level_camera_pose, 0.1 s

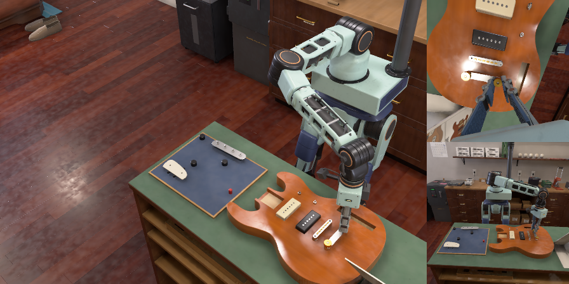R 303 1172 914, 0 100 1, 30 -1 95, 21. Base. Camera 2097, -5 67 74, 100 7 0
R576793479500600501530499595021 B500500500

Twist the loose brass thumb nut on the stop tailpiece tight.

R576793478500600501571499571011
